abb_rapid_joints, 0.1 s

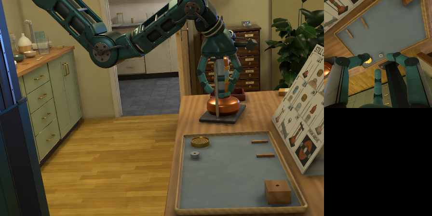R joints 10 36 86 27 -90 143, 601 -44 217, 0 0 -100, -83 -56 0, 46, tips 0 -31 152, 27 16 152, -27 16 152. Torso joints 843. Base. Camera 625 -1021 484, -18 94 -30, 98 16 -9
MoveAbsJ [10.3,35.8,85.6,26.9,-90.4,143.3], vmax, fine, tool0;
g_MoveTo 46.2;
Set_thumb [0.0,-31.4,152.1];
Set_index [27.3,15.8,152.3];
Set_middle [-27.0,15.6,152.1];
Set_torso [842.7];
Set_base [0.0,0.0,0.0];

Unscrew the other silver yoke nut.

MoveAbsJ [9.6,41.1,84.2,21.3,-90.4,152.7], vmax, fine, tool0;
g_MoveTo 46.7;
Set_thumb [0.0,-31.5,152.1];
Set_index [27.9,16.4,152.4];
Set_middle [-27.4,16.1,152.1];
